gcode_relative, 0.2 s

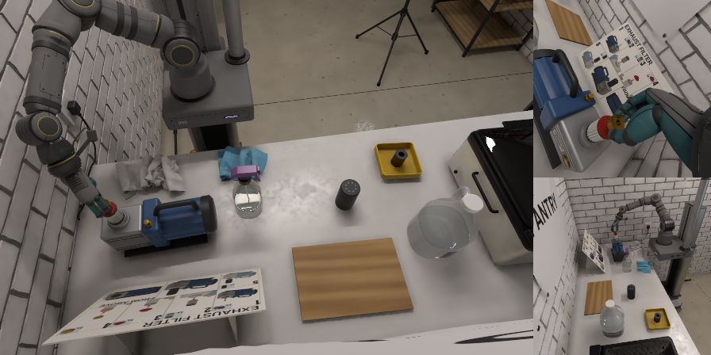R 492 -216 230, 0 0 -100, 91 41 -1, 21, tips 12 22 104, 18 55 106, 4 54 105. Base. Camera 882 142 923, -51 6 -86, 14 99 -2

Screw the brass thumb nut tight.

G91 G1 X-0.2 Y0.0 Z0.4 A-0.1 B0.3 C-16.5 S5.8
M100 (thumb) 0.5 0.5 -0.9
